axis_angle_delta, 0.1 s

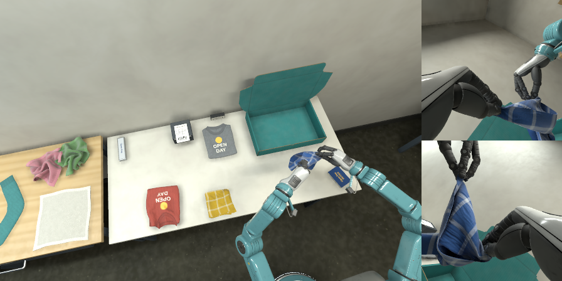R 752 -90 318, 61 46 -64, 51 39 77, 0, tips 14 39 125, 22 49 125, 4 50 126. L 690 32 391, 61 -50 -62, -29 59 -76, 0, tips 12 -39 125, 21 -46 124, 4 -50 125. Base. Camera 430 408 1344, 43 -3 -90, -18 -98 -5

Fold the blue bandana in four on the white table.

right position: -0.6 0.4 -1.7; rotation: 0.00 0.00 1.00 1.5; thumb: 0.2 1.2 -0.4; index: -0.1 -0.7 -0.3; middle: 0.1 -0.4 -0.2
left position: 0.4 0.4 0.5; rotation: -0.42 0.82 -0.40 7.6; thumb: 0.4 -1.5 -0.5; index: -0.1 0.4 -0.2; middle: 0.0 0.2 -0.2
base: 0.0 0.0 0.0
